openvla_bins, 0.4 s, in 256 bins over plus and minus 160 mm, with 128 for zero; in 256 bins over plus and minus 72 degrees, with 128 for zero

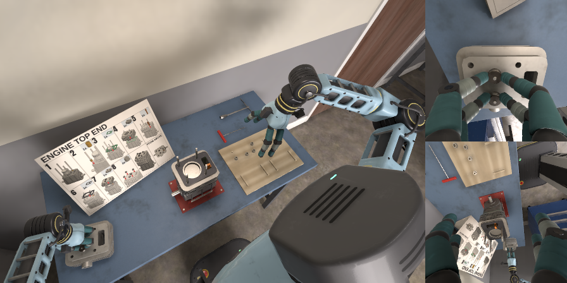R 148 -19 710, -35 57 75, 25 82 -51, 112, tips 19 -66 131, 19 66 131, -19 66 131, -19 -66 131. L -448 342 766, -5 54 84, 96 -20 19, 15, tips 18 13 130, 19 -18 131, -19 -16 130, -19 12 130. Base. Camera 923, 6 -54 -84

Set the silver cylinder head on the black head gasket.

128 128 128 128 128 128 255 128 128 128 128 128 128 128 128 128 128 128 128 144 85 76 128 127 127 0 128 128 128 128 128 128 128 128 128 128 128 128 128 128 128
